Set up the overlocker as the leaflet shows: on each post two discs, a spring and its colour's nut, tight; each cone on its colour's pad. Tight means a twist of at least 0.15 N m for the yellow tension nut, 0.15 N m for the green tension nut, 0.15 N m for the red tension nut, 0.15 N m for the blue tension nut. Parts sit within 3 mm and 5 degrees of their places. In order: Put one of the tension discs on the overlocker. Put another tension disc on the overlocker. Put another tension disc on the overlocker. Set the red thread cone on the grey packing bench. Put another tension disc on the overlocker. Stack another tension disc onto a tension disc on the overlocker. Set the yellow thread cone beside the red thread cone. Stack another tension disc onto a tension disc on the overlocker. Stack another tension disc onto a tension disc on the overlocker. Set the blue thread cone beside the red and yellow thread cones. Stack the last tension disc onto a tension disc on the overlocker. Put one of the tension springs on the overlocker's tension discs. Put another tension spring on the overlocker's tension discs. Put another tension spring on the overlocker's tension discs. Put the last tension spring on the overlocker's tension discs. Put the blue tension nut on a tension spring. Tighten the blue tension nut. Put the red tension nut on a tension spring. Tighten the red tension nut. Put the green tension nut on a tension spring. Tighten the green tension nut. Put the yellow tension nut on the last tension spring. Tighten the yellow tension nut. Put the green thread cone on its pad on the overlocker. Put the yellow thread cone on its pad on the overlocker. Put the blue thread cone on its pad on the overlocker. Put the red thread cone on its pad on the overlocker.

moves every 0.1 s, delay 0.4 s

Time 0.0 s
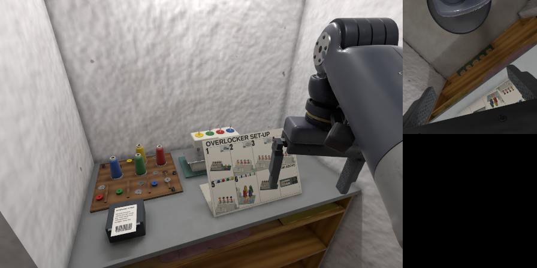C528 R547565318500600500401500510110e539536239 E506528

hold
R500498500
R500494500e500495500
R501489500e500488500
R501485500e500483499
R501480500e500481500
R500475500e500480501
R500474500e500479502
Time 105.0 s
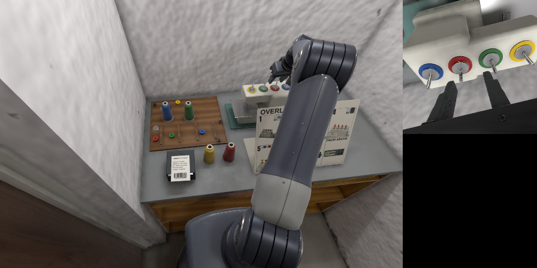C554 R580646429494592539402502481042e557559332 E493554

R448508485496486495500
R449510487496486495500
R449511488497485495500
R450512489497485496500
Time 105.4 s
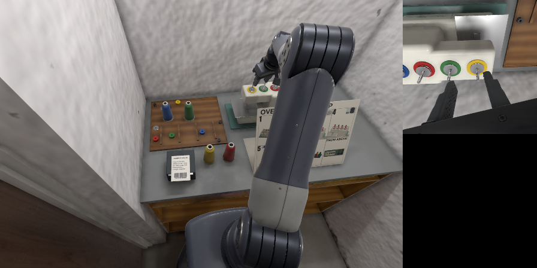C554 R559643420495594534408509461042e546550326 E493554

R451513489496485496500
R452515488496485496500
R451516488496485496500
R452516489496485497500
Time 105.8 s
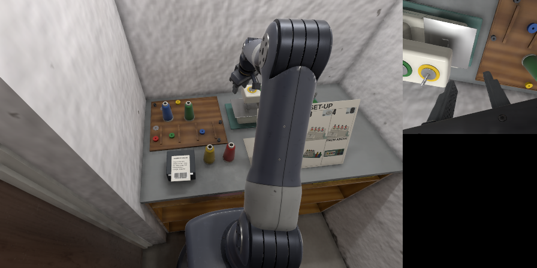C554 R536648415496596528420514441042e536548325 E493554

R453516490496485497500
R452517491496485497500
R451519492496485497500
R451520491497485498500
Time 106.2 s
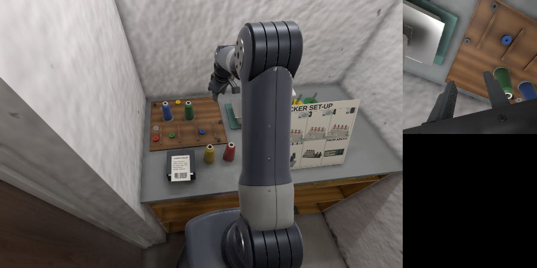C554 R514654410497598521437515424042e525550327 E493554

R452521490496484498500
R452522491496484498500
R451523492496485498500
R452523494496485499500
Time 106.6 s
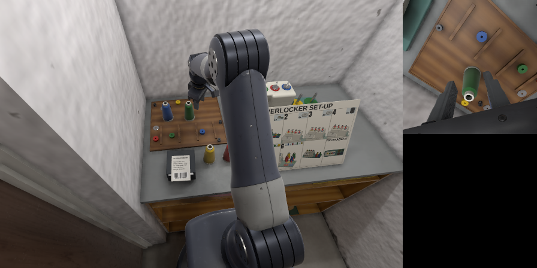C554 R493662406498599514457512411042e514556331 E493554

R453524496496485499500
R454525498496485499500
R455525499497485500500
R459527502498488500500
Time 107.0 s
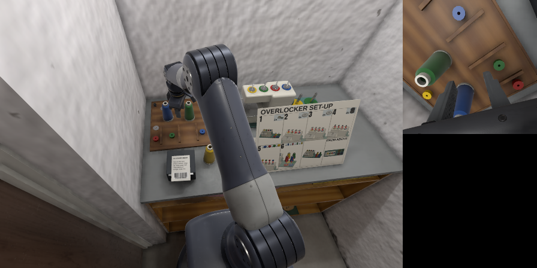C554 R471672402500600508479508402042e501566334 E493554

R465528505498492500500
R478524506
R491516505
R498507503
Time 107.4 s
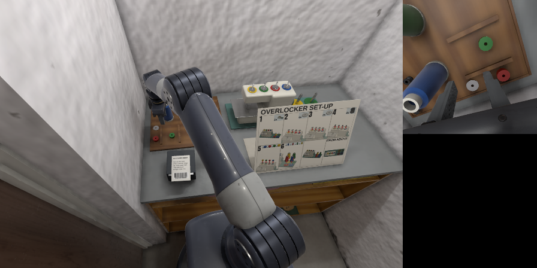C554 R451684401500600502503502400042e489583337 E493554

hold
R501499500
hold
R501500500
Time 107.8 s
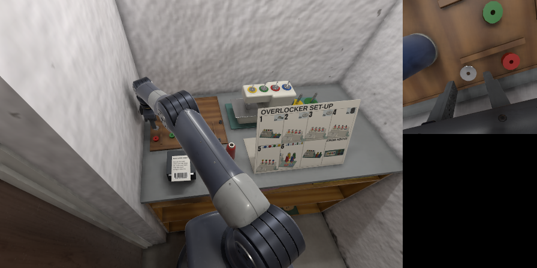C554 R440694403501600500510500400042e483601339 E493554

R501505499
R502511499
R501514500
R501515500
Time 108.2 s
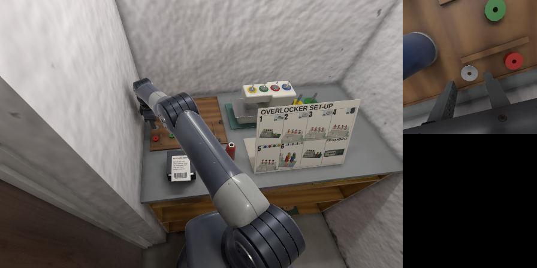C554 R440695404500600500510500400042e483602339 E493554

R501511500
R501507499
hold
R501500499
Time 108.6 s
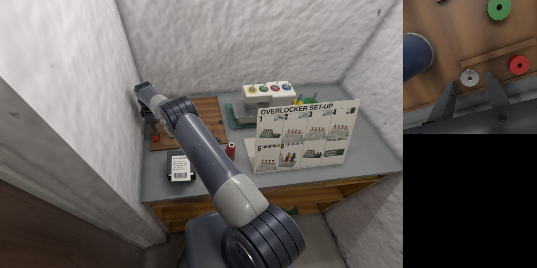C554 R440700404500600500509500400042e483606340 E493554

hold
R501500499500499500460
R501500499500499500460
R501500499500500500461
hold
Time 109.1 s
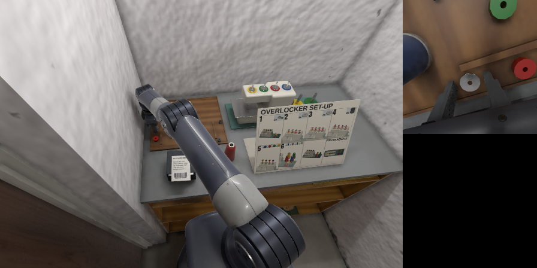C554 R440703404500600500509500400042e483609340 E493554

hold
hold
hold
hold
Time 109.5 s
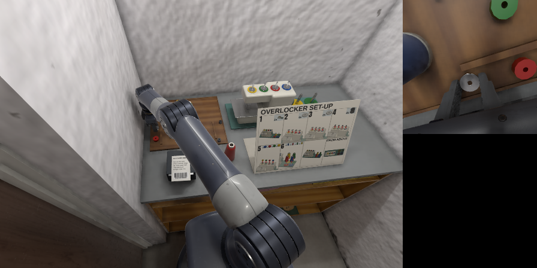C554 R440703404500600500510500401028e483609340 E493554

R501492499
R502482498
R511471494500502501500
R522466488500505500500
R535464490500511500500
R543467494500515500500
R546470498500517500500
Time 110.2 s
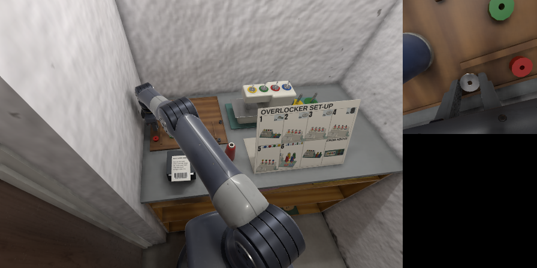C554 R440700404500600500510500401028e483606340 E493554

R545472501499518500500
R546473504499519500500
R546474505500518499500
R548475504500518499500
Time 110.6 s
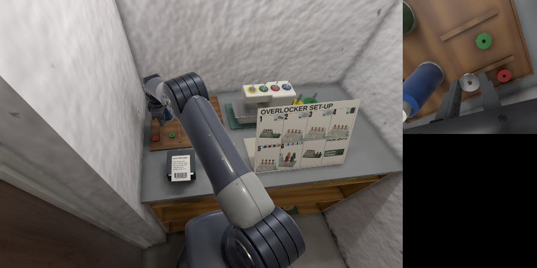C554 R454685401500600500495500400028e491582338 E493554

R548477504500518500500
R547478506500518500500
R546477507500518500500
R546477507500518500500
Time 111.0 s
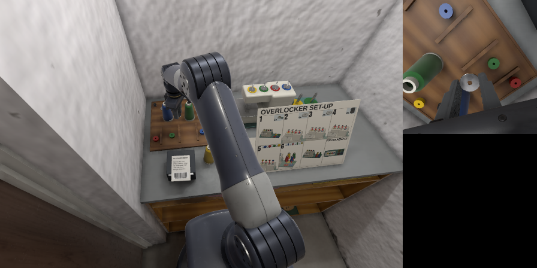C554 R473674402500600500467500405028e502569337 E493554

R547479507500518499500
R548480509500518499500
R548480511500519500500
R547480511500518500500
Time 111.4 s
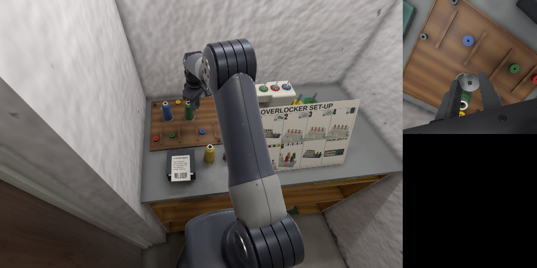C554 R494664405500600500442500418028e514561335 E493554

R547481512500518500500
R548483513500518500500
R549485514500518500500
R549486516500518500500
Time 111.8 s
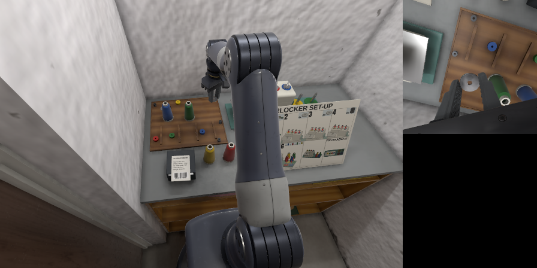C554 R515655410500600500422500438028e524558335 E493554

R548488517500518499500
R545492519500515499500
R538498521501510500500
R524506517501505500500
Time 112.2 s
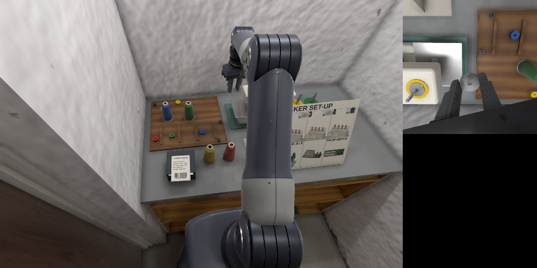C554 R536648416500600500408500462028e535560337 E493554

R510511510
R502507503
hold
hold
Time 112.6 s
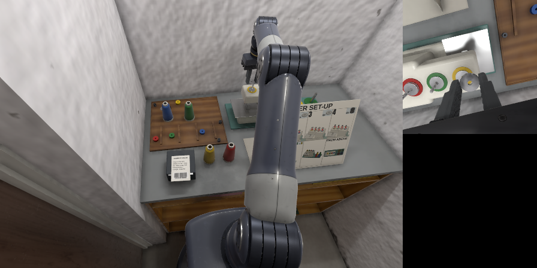C554 R555644425500600500401500483028e544570343 E493554

hold
hold
R499502499
R499504499500501500500
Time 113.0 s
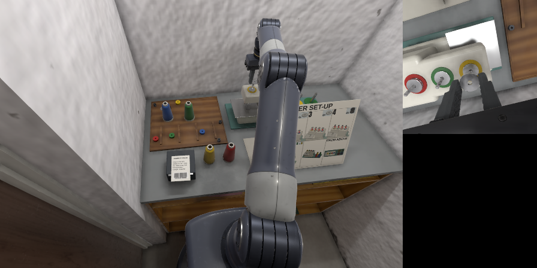C554 R558647428500600500401500485028e545574345 E493554

R499503499
R499501499500500500500
R499500499
R500500498
R501500498
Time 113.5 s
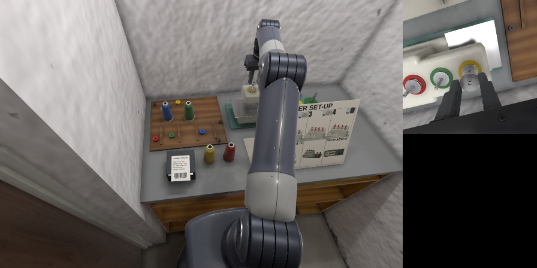C554 R557649428500600500401500485028e545575345 E493554

hold
R501500500
R500500500
R499501500
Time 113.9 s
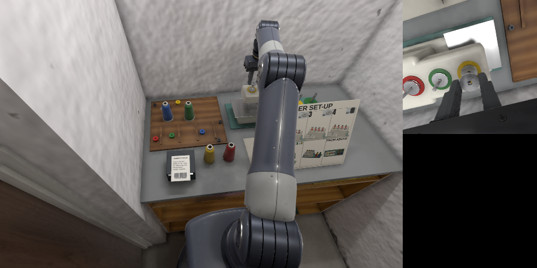C554 R557649428500600500401500485028e545575345 E493554

R499502499
R500504498
R500504498
R499504499
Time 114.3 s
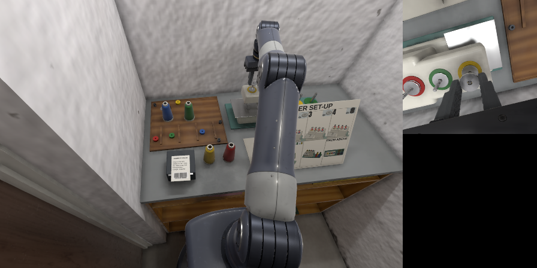C554 R557650428500600500401500485028e545575345 E493554

R499504499
R499505499
R499504498
R499504498
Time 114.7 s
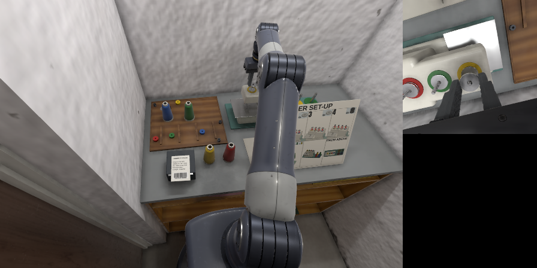C554 R557651428500600500401500485028e545575345 E493554

R500505499
R499506499
R499505498
R499505498
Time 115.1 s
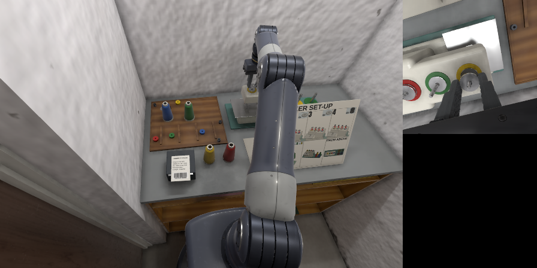C554 R557653428500600500401500485028e545576346 E493554

R499504498
R499503497
hold
R499500498
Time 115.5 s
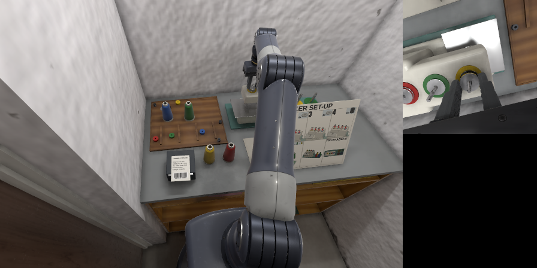C554 R557656428500600500401500485028e545577346 E493554

R499500498
R500499499500500500500
hold
hold
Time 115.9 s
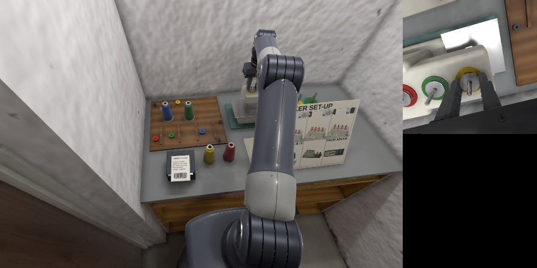C554 R557657428500600501401500485028e545577346 E493554

hold
hold
R500499499500500500514
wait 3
R500496499
R499491499
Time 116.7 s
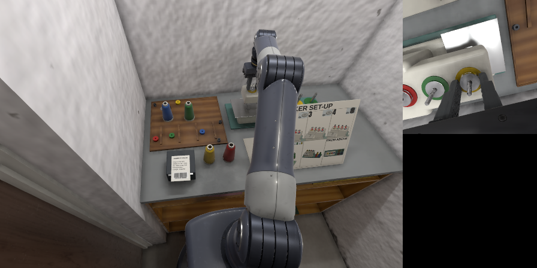C554 R557657428500600500401501485034e545577346 E493554

R499484499
R500478499
R500476499
R500480499
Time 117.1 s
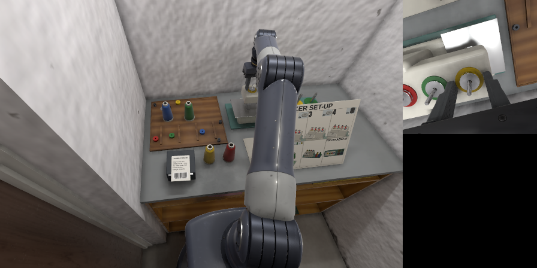C554 R557657428500600500401501485042e545577346 E493554

R500488499
R500495499
hold
hold
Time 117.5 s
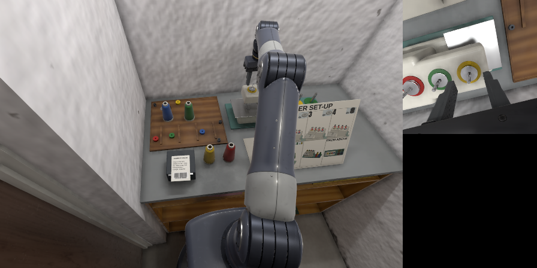C554 R557648428500600501401501485042e545574345 E493554

B500503500
B500514500
B500529500
R497499499500500500500 B500543500
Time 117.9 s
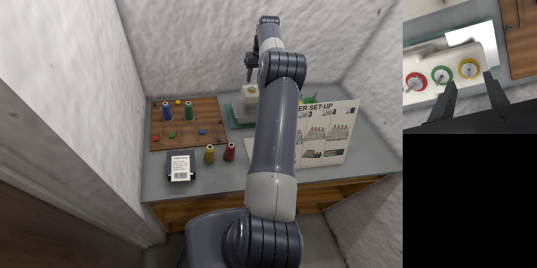C554 R557645428500600500401501485042e545574345 E493554

R497498499 B501551500
B501553500
B500551500
R501500498 B500543500
